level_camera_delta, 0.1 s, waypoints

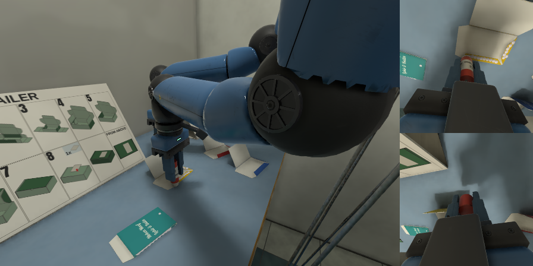R -134 259 584, -6 99 -8, 51 10 85, 26. L -75 278 430, 1 100 3, 51 -3 86, 24. Base. Camera 321, -1 35 94, 100 2 0

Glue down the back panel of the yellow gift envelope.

R528491490500500499474 L501506500500501500476 B500500500
